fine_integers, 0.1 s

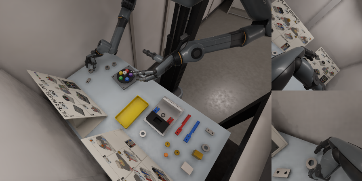R 593 -289 914, 50 19 -84, 24 -97 -8, 32, tips 17 13 124, 27 79 125, 6 44 75, -13 40 66. L 470 180 1231, 44 -89 -9, -84 -45 29, 96, tips 17 13 122, 29 -106 123, 6 -107 125, -18 -107 121. Camera 718 485 1643, -29 -44 -85, -77 64 -6
59260,-28920,91402,-28670,-3137,-8173,3226,1702,1296,12351,2650,7943,12497,560,4402,7457,-1312,4035,6625,47027,18042,123094,16889,-7273,12782,9600,1683,1263,12196,2906,-10596,12350,560,-10688,12460,-1799,-10703,12099

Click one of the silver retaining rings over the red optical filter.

59443,-28817,91087,-28677,-3133,-8159,3206,1711,1332,12352,2671,7907,12495,560,4384,7433,-1332,4042,6612,47066,18023,123081,16893,-7272,12779,9600,1683,1262,12196,2906,-10595,12350,560,-10687,12460,-1799,-10704,12098
